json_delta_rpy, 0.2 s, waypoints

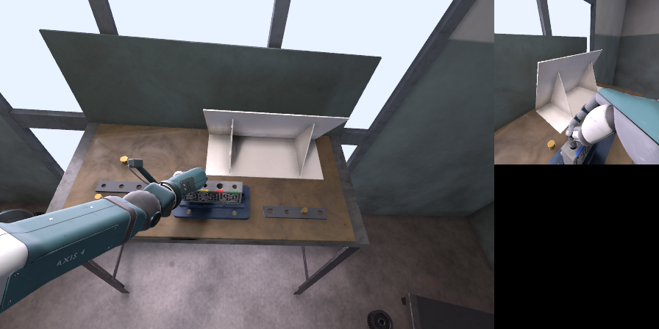R 636 -259 1028, 64 24 -73, 35 -94 0, 0, tips 15 38 124, 16 55 126, 7 44 63. Base. Camera 230 -362 1638, 59 -8 -80, -1 -100 9

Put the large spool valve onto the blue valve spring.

{"arm": {"position": {"x": -0.6, "y": -0.8, "z": -1.1}, "rotation": {"roll": 0.1, "pitch": -0.1, "yaw": 0.2}, "thumb": {"thumb_x": 1.0, "thumb_y": 9.8, "thumb_z": -3.0}, "index": {"index_x": 1.1, "index_y": -9.8, "index_z": -3.3}, "middle": {"middle_x": -0.1, "middle_y": -0.1, "middle_z": -0.2}}, "base": {"forward": 0.1, "left": 0.0, "turn_left": 0.0}}
